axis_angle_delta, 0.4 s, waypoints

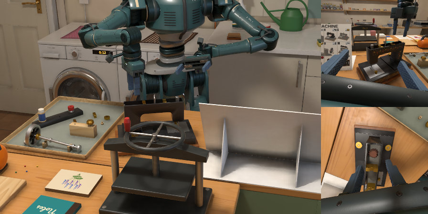R 533 -354 232, 0 0 -100, -99 -12 0, 49. L 414 -74 229, 76 -64 -6, -64 -74 -21, 110. Base. Camera 2088 -742 888, -87 27 -42, 31 95 -3

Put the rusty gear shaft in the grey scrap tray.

right position: 0.1 -0.1 -1.0; rotation: 0.00 0.00 1.00 25.8; gripper: 4.2
left rotation: -0.61 0.79 -0.02 0.2
base: 0.0 0.0 0.0
